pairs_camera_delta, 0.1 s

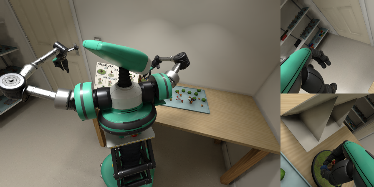R 63 -153 1325, -2 77 64, -100 3 -7, 1, tips 15 35 124, 17 58 125, 7 45 63, -10 42 56, -22 42 51. L -556 -177 983, -4 77 63, 74 44 -50, 45, tips 15 -16 124, 24 -76 125, 6 -77 125, -10 -40 66, -21 -39 59. Base. Camera 835, 3 -77 -63

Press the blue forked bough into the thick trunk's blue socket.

R: position x=-16 y=-26 z=+23 rotation rx=+0.1 ry=+13.9 rz=+11.5 grip=-1 thumb thumb_x=+2 thumb_y=+11 thumb_z=-4 index index_x=+1 index_y=-10 index_z=-4 middle middle_x=+0 middle_y=+0 middle_z=+0 ring ring_x=+0 ring_y=-1 ring_z=+0 little little_x=+0 little_y=+0 little_z=+0 | L: position x=+0 y=+0 z=+0 grip=+1 thumb thumb_x=+0 thumb_y=+0 thumb_z=+0 index index_x=+0 index_y=+0 index_z=+0 ring ring_x=+0 ring_y=+0 ring_z=+0 little little_x=+0 little_y=+0 little_z=+0 | base forward=+0 left=+0 turn_left=+0.0
